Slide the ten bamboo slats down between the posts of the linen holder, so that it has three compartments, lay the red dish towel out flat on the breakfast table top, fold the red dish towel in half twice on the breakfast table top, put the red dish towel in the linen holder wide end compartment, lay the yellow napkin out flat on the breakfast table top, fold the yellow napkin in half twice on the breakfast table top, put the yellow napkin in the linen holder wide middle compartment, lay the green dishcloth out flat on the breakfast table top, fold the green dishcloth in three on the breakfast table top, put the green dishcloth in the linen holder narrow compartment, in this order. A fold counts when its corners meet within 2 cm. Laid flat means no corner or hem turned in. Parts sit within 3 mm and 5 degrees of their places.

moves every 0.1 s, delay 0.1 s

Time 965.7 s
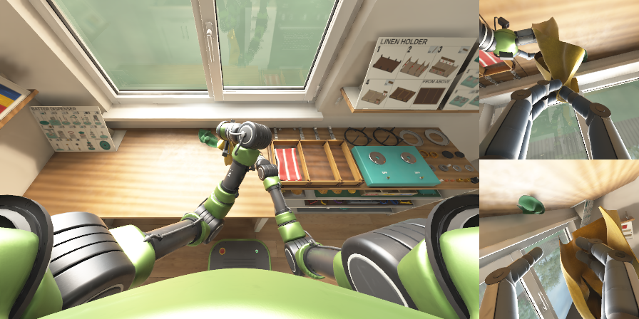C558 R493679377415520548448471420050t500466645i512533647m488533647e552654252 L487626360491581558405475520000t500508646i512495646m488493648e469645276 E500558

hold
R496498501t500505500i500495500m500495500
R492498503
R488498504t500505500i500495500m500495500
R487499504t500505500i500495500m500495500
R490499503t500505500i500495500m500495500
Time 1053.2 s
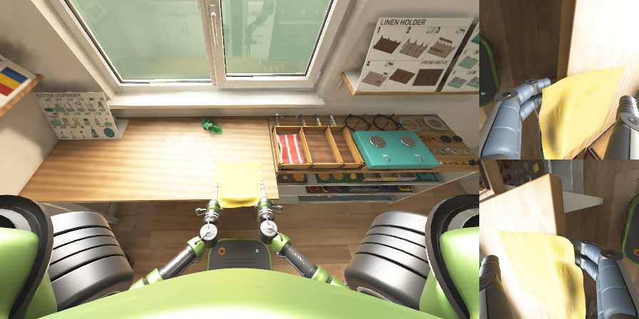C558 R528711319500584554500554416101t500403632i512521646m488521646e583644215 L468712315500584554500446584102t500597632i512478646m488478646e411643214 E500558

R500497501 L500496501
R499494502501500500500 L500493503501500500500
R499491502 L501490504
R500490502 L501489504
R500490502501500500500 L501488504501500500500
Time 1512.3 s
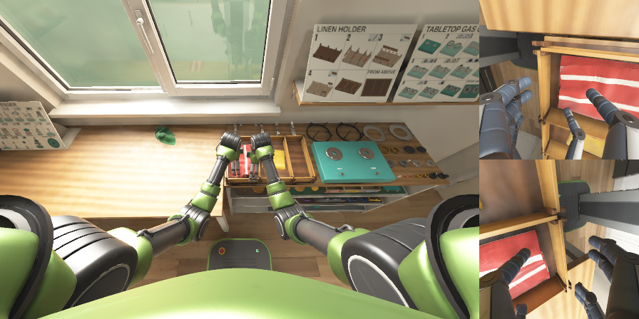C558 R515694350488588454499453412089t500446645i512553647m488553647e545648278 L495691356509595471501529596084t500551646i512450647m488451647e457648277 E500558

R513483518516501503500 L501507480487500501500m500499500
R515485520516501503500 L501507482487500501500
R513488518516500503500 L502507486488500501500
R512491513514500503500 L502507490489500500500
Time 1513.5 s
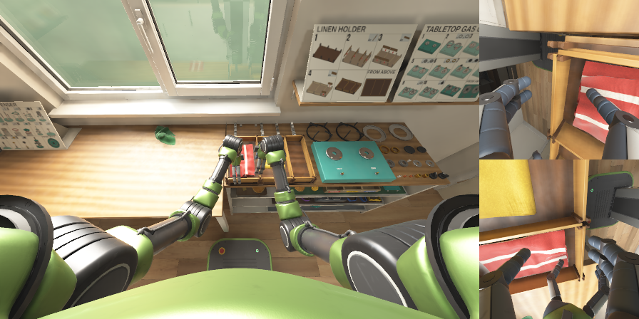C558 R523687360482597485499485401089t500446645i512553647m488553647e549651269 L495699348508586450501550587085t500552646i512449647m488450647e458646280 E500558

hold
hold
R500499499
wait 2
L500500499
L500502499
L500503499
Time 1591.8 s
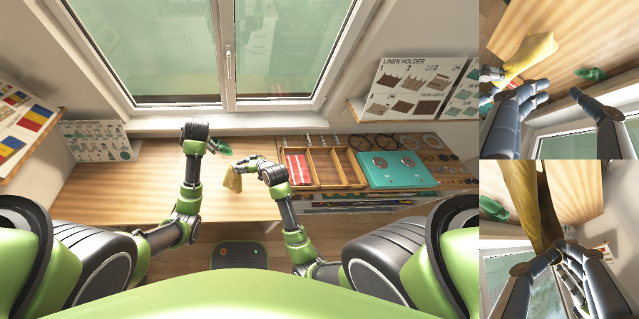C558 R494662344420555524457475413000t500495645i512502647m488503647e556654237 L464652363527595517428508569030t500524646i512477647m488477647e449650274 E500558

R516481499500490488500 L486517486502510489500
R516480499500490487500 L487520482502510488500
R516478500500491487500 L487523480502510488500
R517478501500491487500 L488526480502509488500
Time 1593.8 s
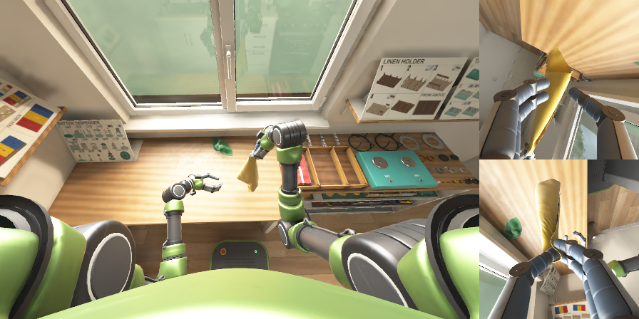C558 R514639346461592500487495401000t500495645i512501646m488503648e548651271 L471691335584550522461525589030t500524646i512477647m488477647e448652223 E500558

hold
hold
hold
hold
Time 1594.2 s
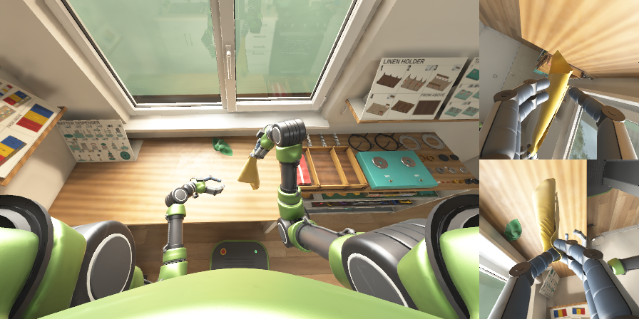C558 R515639345463593499488494401000t500495645i512501646m488503648e547650272 L473694334585547524461524589030t500524646i512477647m488477647e448651221 E500558

hold
L501499499
R501499499 L502499499
hold
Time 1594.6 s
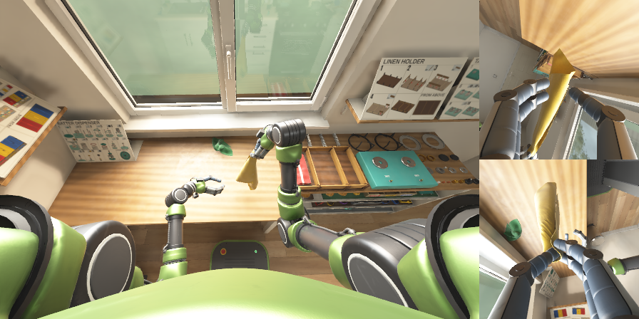C558 R515639345463593499488494401000t500495645i512501646m488503648e547650272 L473694334585547524461524589030t500524646i512477647m488477647e448651221 E500558

L501500499
hold
hold
hold
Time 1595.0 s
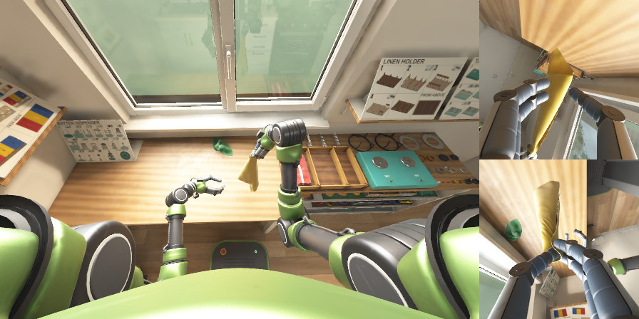C558 R515639346463593499488494401000t500495645i512501646m488503648e547650272 L473694334585547524461524589030t500524646i512477647m488477647e448651220 E500558

hold
hold
hold
hold
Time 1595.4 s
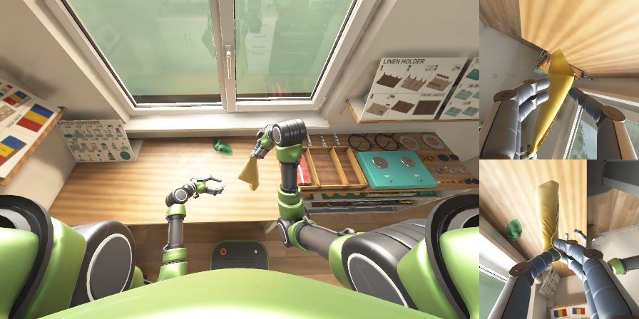C558 R515639346463593499488494401000t500495645i512501646m488503648e547650272 L473694334585547524461524589030t500524646i512477647m488477647e448651220 E500558

hold
hold
hold
hold
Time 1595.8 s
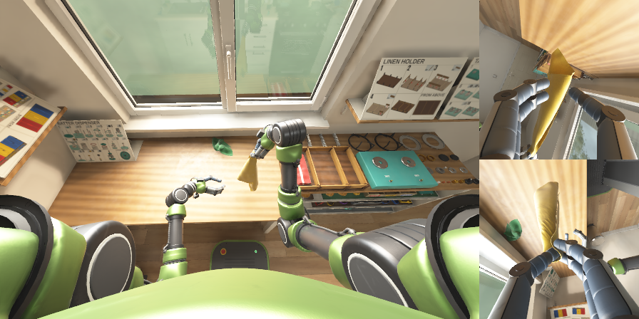C558 R515639346463593499488494401000t500495645i512501646m488503648e547650272 L473694334585547524461524589030t500524646i512477647m488477647e448651220 E500558

hold
hold
hold
hold
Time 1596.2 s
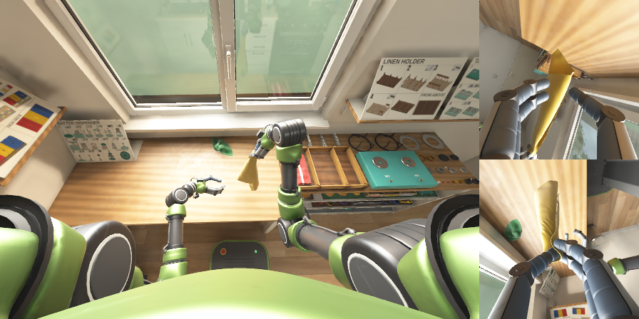C558 R515639346463593499488494401000t500495645i512501646m488503648e547650272 L473694334585547524461524589030t500524646i512477647m488477647e448651220 E500558

hold
hold
hold
hold
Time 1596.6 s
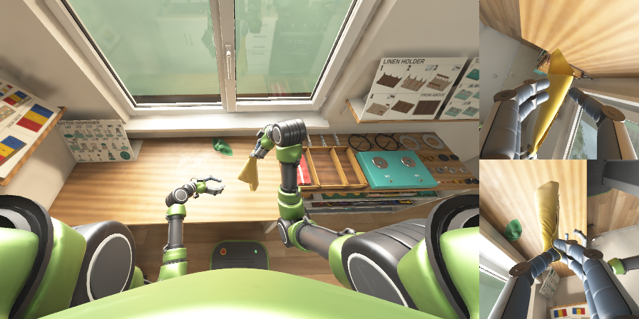C558 R515639346463593499488494401000t500495645i512501646m488503648e547650272 L473694334585547524461524589030t500524646i512477647m488477647e448651220 E500558

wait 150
R501499497501498500500 L502500501500501499500
R502499495502497500500 L503500504501503499500
R504499492503495500500 L507501508501504499500
R505499490503493500500 L509501511502506499500
R506499488503492500500 L511502512502507498500
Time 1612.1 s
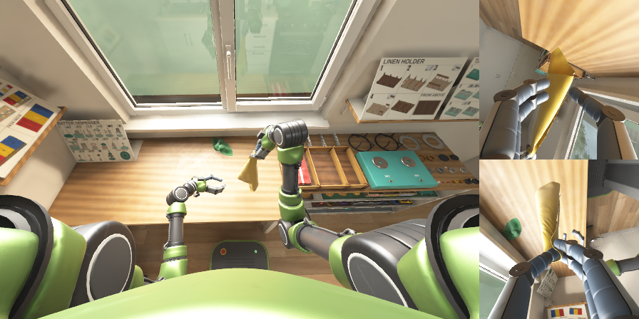C558 R516639344463593500491496400000t500495645i512501646m488503648e548651271 L474694335586546522464524590030t500524646i512477647m488477647e448652222 E500558

R506499488503491500500 L512502513502507498500
R505500488504491500500 L512502513503507498500
R505501488504491500500 L512501513503507498500
R505500488504491500500 L512501512503507498500
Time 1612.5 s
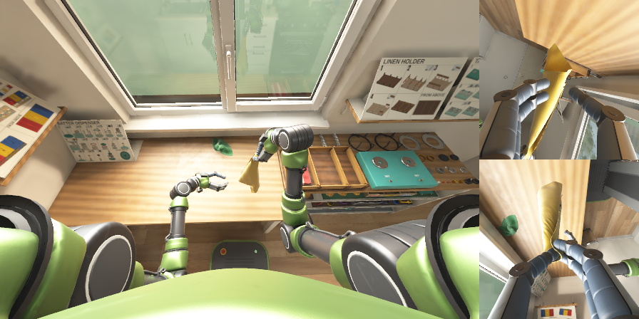C558 R517639341463593500501500400000t500495645i512501646m488503648e549652268 L478695340588544516472523593030t500524646i512477647m488477647e446653229 E500558

R505500488504491500500 L511501513502507499500
R504500488503491500500 L511501513502507499500
R504500488503491500500 L510502513502507499500
R504499490503492500500 L509501511502507498500
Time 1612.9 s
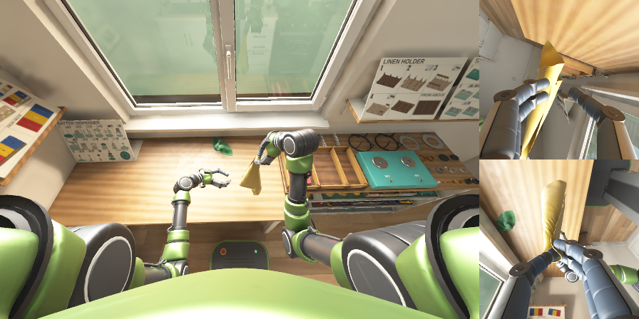C558 R519639338463593500510504401000t500495645i512500646m488503648e551653264 L481695344590542510479521596030t500524646i512477647m488477647e445654236 E500558

R503499491502494500500 L507501508
R502499494 L505500504501503499500
R501499496501498500500
hold
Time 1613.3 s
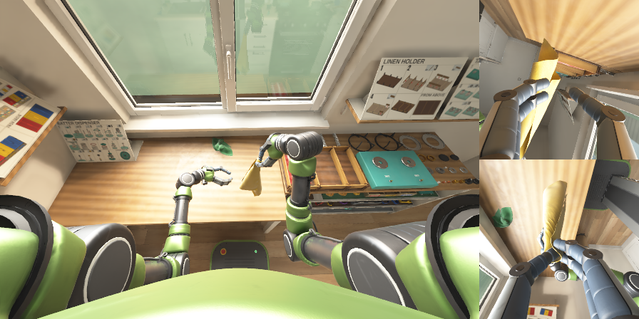C558 R520639335463593500517506402000t500495645i512500646m488503648e551653262 L484696346591540506485520597030t500524646i512477647m488477647e444654241 E500558

hold
hold
hold
hold
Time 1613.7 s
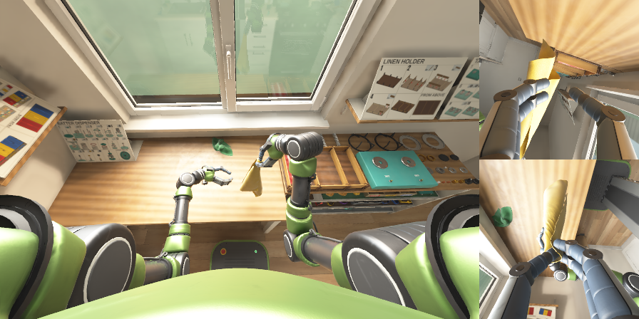C558 R520639335463593500517507402000t500495645i512500646m488503648e552653261 L484696346591540506485519597030t500524646i512477647m488477647e444654241 E500558

hold
hold
hold
hold
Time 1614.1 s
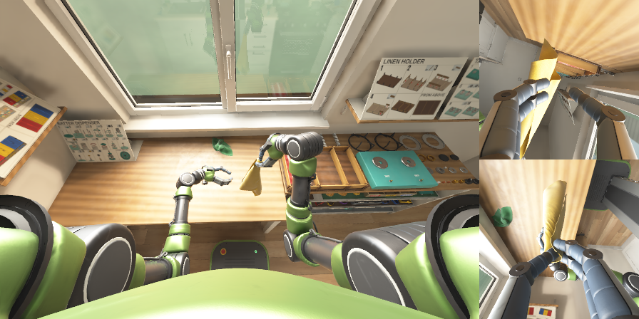C558 R520639335463593500517507402000t500495645i512500646m488503648e552653261 L484696346591540506485519597030t500524646i512477647m488477647e444654241 E500558

hold
hold
hold
hold
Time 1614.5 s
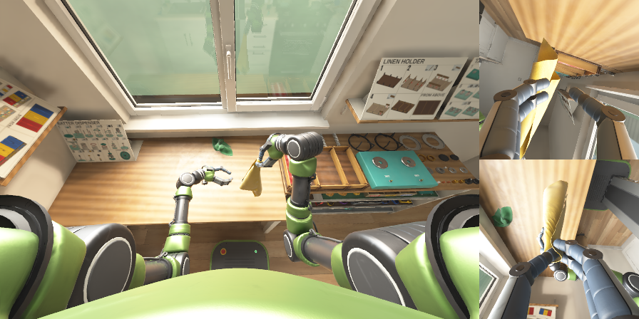C558 R520639335463593500517507402000t500495645i512500646m488503648e552653261 L484696346591540506485519597030t500524646i512477647m488477647e444654241 E500558

hold
hold
hold
hold
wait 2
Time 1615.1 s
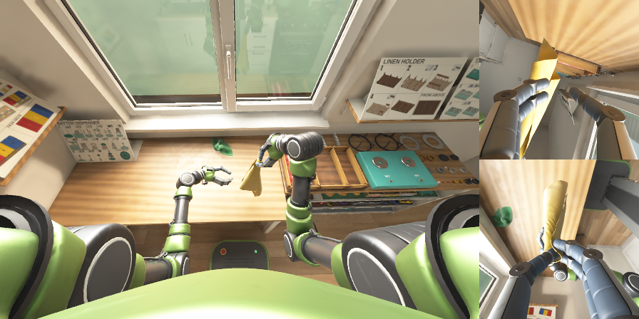C558 R520639335463593500517507402000t500495645i512500646m488503648e552653261 L484696346591540506485519597030t500524646i512477647m488477647e444654241 E500558

hold
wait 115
L505499498500498500500t500498500i500501500m500501500
L510498497500496499500t500491497i500506498m500506498
L515497496500494499500t500497499i500502499m500502499
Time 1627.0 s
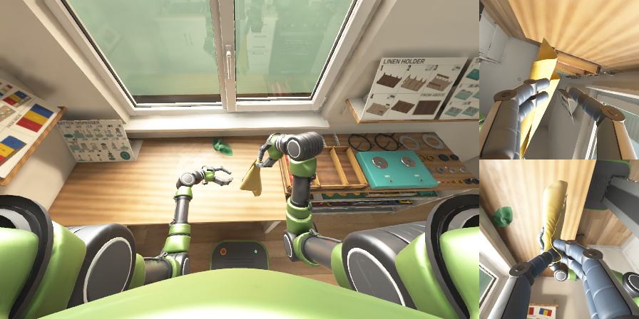C558 R520639335463593500517507402000t500495645i512500646m488503648e552653261 L484696346591540507484519597028t500523645i512478646m488477646e444654241 E500558

L518496495501493498500t500491497i500507498m500507498
L519496494501493498500t500500501i500500501m500500501
L519495494501493498500t500495499i500504500m500504500
L519496494500493499500t500506502i500497501m500498501
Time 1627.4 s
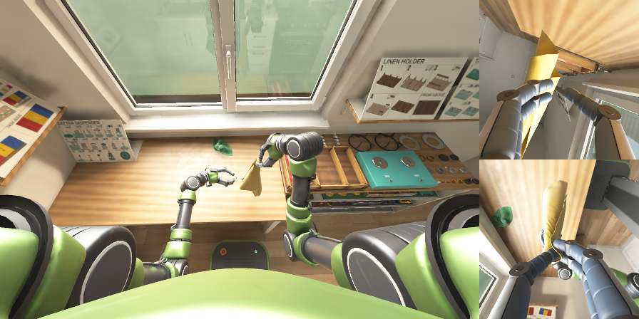C558 R520639335463593500517507402000t500495645i512500646m488503648e551653261 L490695345591539514478519596017t500516644i512482646m488482646e444654237 E500558

L519496495500493499500m500498501
L514497496500495499500i500497501
Lt500502501
hold
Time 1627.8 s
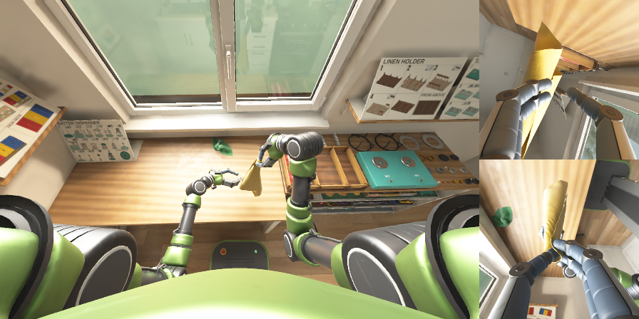C558 R520639335463593500517507402000t500495645i512500646m488503648e551653262 L495694344590538519472520594024t500521645i512480646m488480646e442654232 E500558

hold
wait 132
L498500497501499500500
L496500496503498499500
L494500493505497499500
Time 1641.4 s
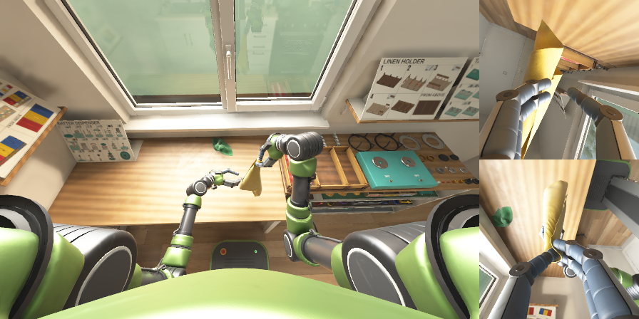C558 R520639335463593500517507402000t500495645i512500646m488503648e551653262 L495694344590538520471520594024t500521646i512480647m488480647e442654232 E500558

L493500492506497498500
L495499491507496498500
L498499491507496498500
L502499491507495499500
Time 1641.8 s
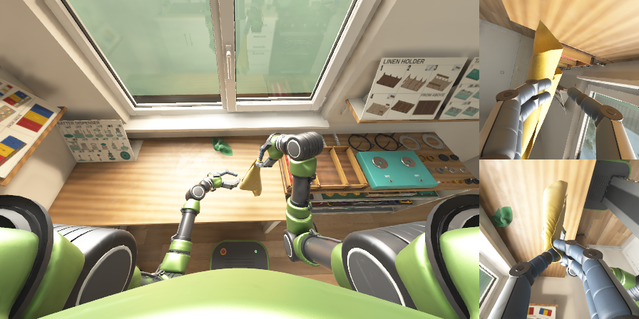C558 R520639335463593500517507402000t500495645i512500646m488503648e551653262 L493693342590534526468514594024t500521646i512480647m488480647e442653228 E500558

L506499493507495499500
L508500494505496499500
L510500497504498499500
L510500499
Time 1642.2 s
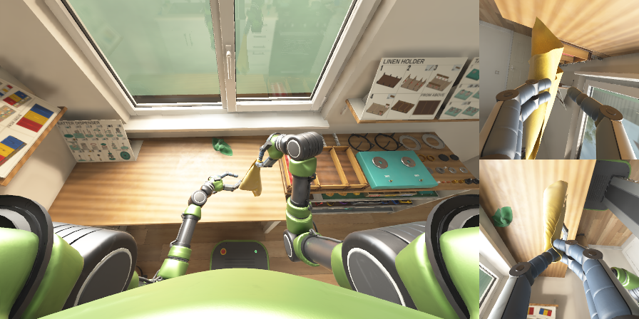C558 R520639335463593500517507402000t500495645i512500646m488503648e551653262 L495693341589532532464508593024t500521646i512480647m488480647e441652224 E500558

L510499501
L510499501
Rt500529481 L510499501
L511500501
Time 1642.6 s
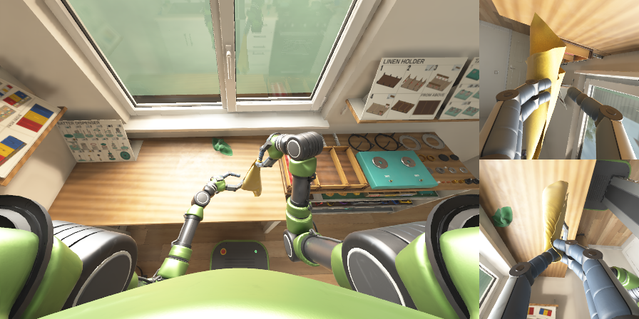C558 R520639335463593500517507402000t500495645i512500646m488503648e551653262 L498693341589531533463507593024t500521646i512480647m488480647e439652224 E500558

L510499502
L510499502
L508499503
L508500503
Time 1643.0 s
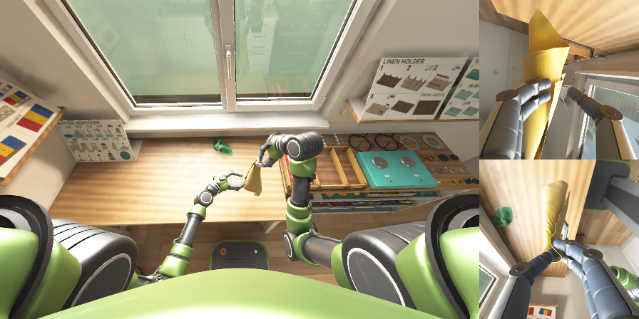C558 R520639335463593500517507402000t500495645i512500646m488503648e551653262 L501693342589531533463507593024t500521646i512480647m488480647e439652226 E500558

L508500503
L507501503
L507500504
L506500504
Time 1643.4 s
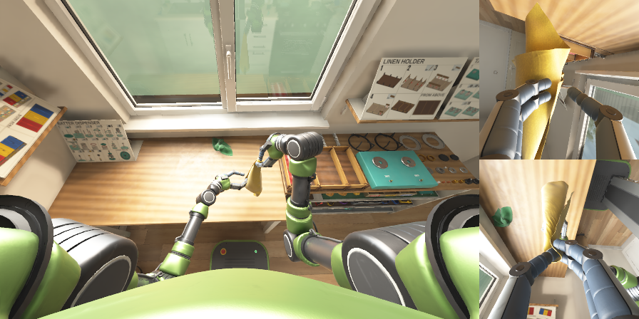C558 R520639335463593500517507402000t500495645i512500646m488503648e551653262 L504694343589531533463507593024t500521646i512480647m488480647e439653227 E500558

L505499503
hold
hold
hold
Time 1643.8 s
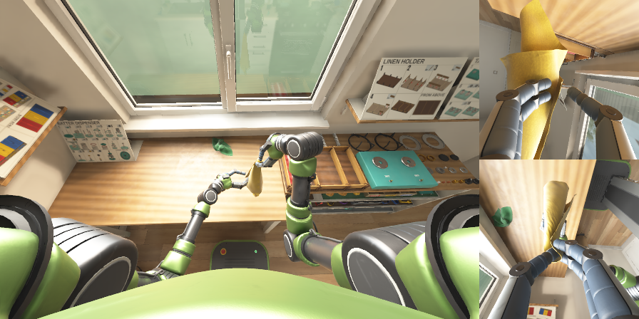C558 R520639335463593500517507402000t500495645i512500646m488503648e551653262 L505694344589531533463507593024t500521646i512480647m488480647e439653229 E500558

L500499499
hold
hold
hold
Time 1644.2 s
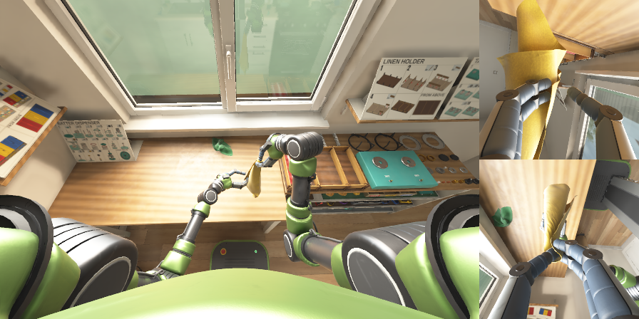C558 R520639335463593500517507402000t500495645i512500646m488503648e551653262 L505694344589531533463507593024t500521646i512480647m488480647e439653229 E500558

hold
hold
hold
hold
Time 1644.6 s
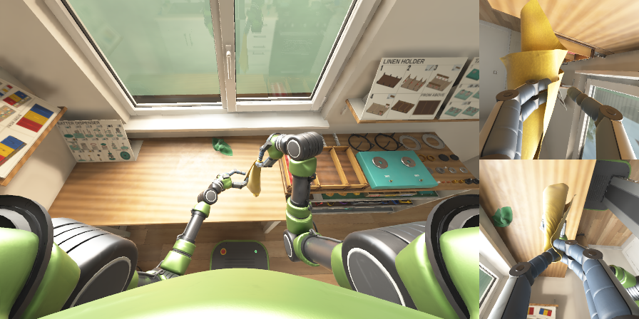C558 R520639335463593500517507402000t500495645i512500646m488503648e551653262 L505694344589531533463507593024t500521646i512480647m488480647e439653229 E500558

hold
hold
hold
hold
